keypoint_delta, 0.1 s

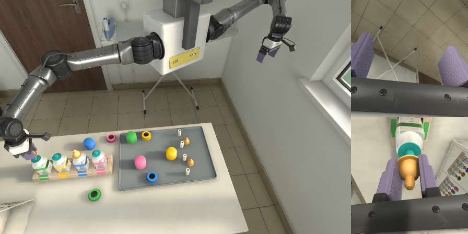R -569 760 429, 1 100 0, 40 0 -92, 26. L 521 571 946, 0 100 0, -80 0 -60, 94. Base. Camera 940, 4 76 65, 100 -5 0

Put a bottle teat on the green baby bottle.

R499509500503500490495500508 L500500500 B500500500
